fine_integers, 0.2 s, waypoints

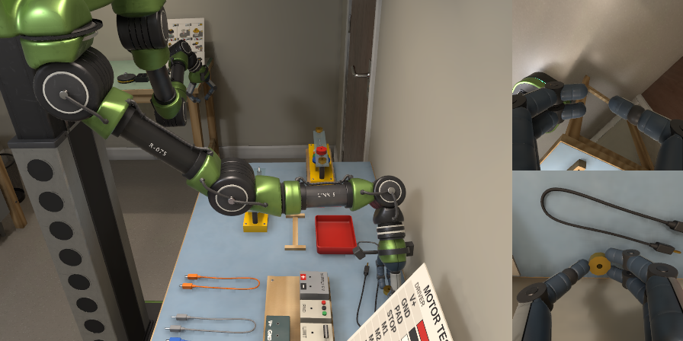R 715 -226 56, 5 -1 -100, -10 99 -1, 17, tips 0 -17 145, 12 17 146, -12 17 147. L 100 759 142, 0 0 -100, 85 53 0, 22, tips 0 20 130, 12 -19 130, -12 -19 131. Base. Camera 499 -1005 851, -9 85 -51, 100 7 -5
71497,-22565,5597,-1556,30895,-165,1744,0,-1731,14471,1151,1733,14643,-1151,1712,14658,10048,75898,14165,15248,27452,-46,2192,0,2020,12957,1151,-1861,13024,-1152,-1905,13059,0,0,0

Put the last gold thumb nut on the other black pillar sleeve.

68283,-19796,9597,-3823,30706,-50,282,0,-1159,14277,1151,1264,14514,-1152,1275,14540,10013,75896,14137,15244,27446,-41,2225,0,2025,12951,1152,-1871,13016,-1151,-1914,13051,11,36,4
